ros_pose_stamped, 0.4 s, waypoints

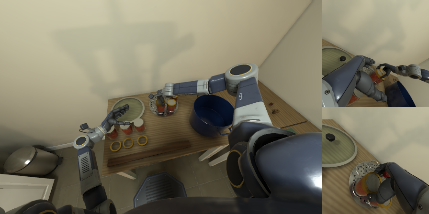R 613 -139 138, -1 -1 -100, 99 10 -1, 63, tips 14 8 124, 24 87 126, 6 85 126, -10 43 56, -22 42 51. L 481 91 235, 4 -100 -7, -100 -4 0, 96, tips 15 12 123, 21 -106 124, 4 -106 126, -12 -107 122, -27 -103 103. Base. Camera 108 -18 743, 60 -14 -79, -23 -97 0
right_pose: {position: {x: 0.6135, y: -0.1395, z: 0.1378}, orientation: {x: 0.670, y: 0.742, z: -0.009, w: 0.001}}
right_gripper: {position: 0.0625}
right_thumb: {thumb_x: 0.0142, thumb_y: 0.0084, thumb_z: 0.1242}
right_index: {index_x: 0.0237, index_y: 0.0866, index_z: 0.1256}
right_middle: {middle_x: 0.0063, middle_y: 0.0851, middle_z: 0.1256}
right_ring: {ring_x: -0.0103, ring_y: 0.0428, ring_z: 0.0562}
right_little: {little_x: -0.0219, little_y: 0.0419, little_z: 0.0513}
left_pose: {position: {x: 0.4805, y: 0.0907, z: 0.2354}, orientation: {x: 0.527, y: -0.506, z: 0.491, w: 0.474}}
left_gripper: {position: 0.0960}
left_thumb: {thumb_x: 0.0148, thumb_y: 0.0122, thumb_z: 0.1226}
left_index: {index_x: 0.0212, index_y: -0.1059, index_z: 0.1242}
left_middle: {middle_x: 0.0040, middle_y: -0.1060, middle_z: 0.1256}
left_ring: {ring_x: -0.0124, ring_y: -0.1069, ring_z: 0.1215}
left_little: {little_x: -0.0275, little_y: -0.1032, little_z: 0.1029}
base: {forward: 0.0000, left: 0.0000, turn_left: 0.000}

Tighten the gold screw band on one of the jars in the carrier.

right_pose: {position: {x: 0.6137, y: -0.1402, z: 0.1110}, orientation: {x: 0.670, y: 0.742, z: -0.007, w: 0.002}}
right_gripper: {position: 0.0467}
right_thumb: {thumb_x: 0.0163, thumb_y: 0.0442, thumb_z: 0.1165}
right_index: {index_x: 0.0211, index_y: 0.0659, index_z: 0.1235}
right_middle: {middle_x: 0.0073, middle_y: 0.0680, middle_z: 0.1224}
right_ring: {ring_x: -0.0107, ring_y: 0.0423, ring_z: 0.0557}
right_little: {little_x: -0.0211, little_y: 0.0410, little_z: 0.0520}
left_pose: {position: {x: 0.4801, y: 0.0908, z: 0.2355}, orientation: {x: 0.525, y: -0.508, z: 0.490, w: 0.475}}
left_thumb: {thumb_x: 0.0154, thumb_y: 0.0131, thumb_z: 0.1225}
left_index: {index_x: 0.0211, index_y: -0.1054, index_z: 0.1248}
left_middle: {middle_x: 0.0041, middle_y: -0.1071, middle_z: 0.1256}
left_ring: {ring_x: -0.0123, ring_y: -0.1066, ring_z: 0.1211}
left_little: {little_x: -0.0282, little_y: -0.1039, little_z: 0.1026}
base: {forward: 0.0006, left: -0.0002, turn_left: 0.000}
